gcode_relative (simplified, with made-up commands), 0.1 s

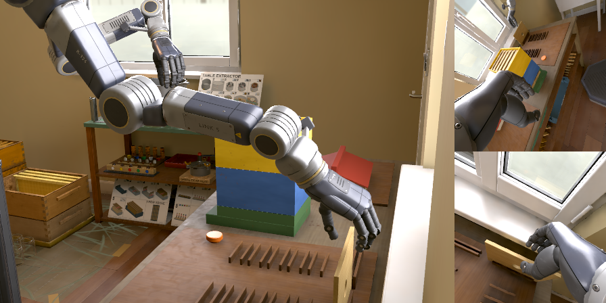R 581 -542 194, 15 22 -96, 82 -57 0, 32, tips 15 24 124, 21 70 125, 3 70 126, -12 71 122, -27 72 109. L 401 312 349, 0 0 -100, -23 97 0, 33, tips 15 -23 125, 21 -71 125, 4 -71 125, -12 -71 121, -27 -73 109. Base. Camera 159 -1316 605, 25 93 -28, 96 -26 -2

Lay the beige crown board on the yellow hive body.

T1 G91 G1 X-1.2 Y0.0 Z-3.0 A0.0 B0.0 C0.0 S31.8
T2 G91 G1 X0.2 Y0.5 Z-0.2 A0.0 B0.0 C0.0 S32.6
